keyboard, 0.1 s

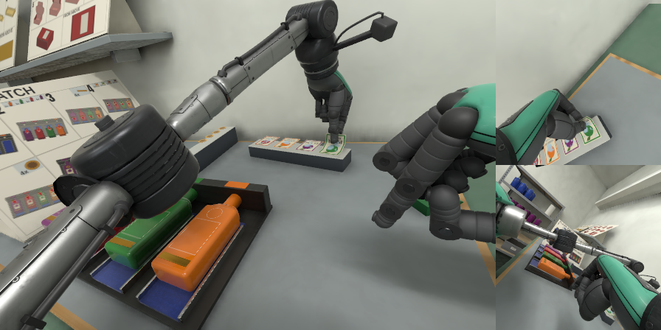R 87 130 142, -50 77 40, -60 -64 48, 0, tips 21 44 80, 18 47 124, 6 44 75, -10 40 67, -22 39 60. L 152 191 462, -15 97 -19, -61 -24 -76, 0, tips 16 -40 125, 17 -51 126, 6 -43 66, -10 -41 60, -22 -40 54. Base. Head 29 7. Camera 254, -8 44 90, 98 18 0

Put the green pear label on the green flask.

L> a1 r3 s2
